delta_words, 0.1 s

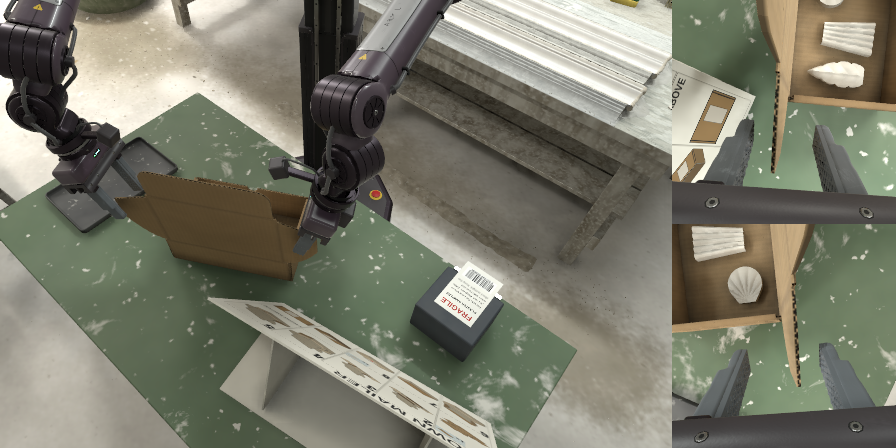R -345 682 553, 34 94 -7, -23 1 -97, 54. L -34 684 483, -33 94 7, 20 -1 98, 46. Base. Camera 1690, 2 80 59, 100 -3 0

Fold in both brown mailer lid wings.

R right 0 tipaway 0 close 37 L left 1 up 1 tipaway 0 close 33 B500500500
